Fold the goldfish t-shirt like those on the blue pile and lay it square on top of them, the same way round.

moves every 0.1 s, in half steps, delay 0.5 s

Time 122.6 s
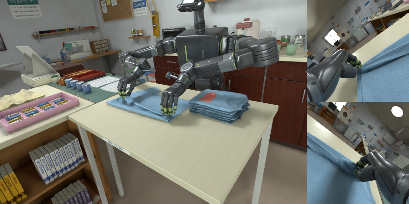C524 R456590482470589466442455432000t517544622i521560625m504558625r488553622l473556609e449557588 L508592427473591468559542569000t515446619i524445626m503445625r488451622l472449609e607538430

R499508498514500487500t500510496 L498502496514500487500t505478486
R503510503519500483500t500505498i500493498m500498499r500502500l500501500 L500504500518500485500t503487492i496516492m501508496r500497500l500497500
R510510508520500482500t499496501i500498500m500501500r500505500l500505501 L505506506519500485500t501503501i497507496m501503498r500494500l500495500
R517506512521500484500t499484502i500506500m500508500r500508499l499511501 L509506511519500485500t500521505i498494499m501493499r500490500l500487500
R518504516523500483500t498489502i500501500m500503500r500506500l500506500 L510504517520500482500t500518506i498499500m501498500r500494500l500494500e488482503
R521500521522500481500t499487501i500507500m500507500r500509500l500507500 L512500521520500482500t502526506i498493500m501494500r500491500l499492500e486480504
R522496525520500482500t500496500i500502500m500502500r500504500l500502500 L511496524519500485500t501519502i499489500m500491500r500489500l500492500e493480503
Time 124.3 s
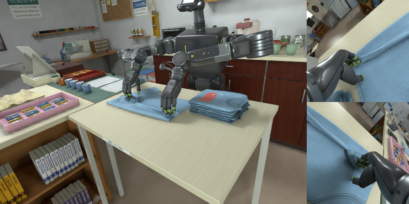C524 R467593494504600506435507424042t515519624i521576625m504576625r488576622l472578610e448551583 L513594439505600505565493576037t515480625i521427626m504427625r488427622l472425610e603530431

R521474521 L514474522
R516460517499500503500 L515460518497500503500e506476504
R510444508495498504500 L513444514495500504500e515464504
R506436504494498505500 L515434513494500505500
R503432497492500506500 L513434514492500506500
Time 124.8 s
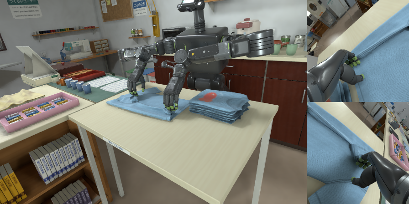C524 R474592501505600507435508425043t515518624i521576625m504576625r488577622l472578610e448550586 L516593446506600506565491576037t515480625i521427626m504427625r488426622l472425610e603530431

R500444496494500507500 L512446512494500505500
R499464494 L508466507
R501486497 L503486503
L501498502500500500500
hold
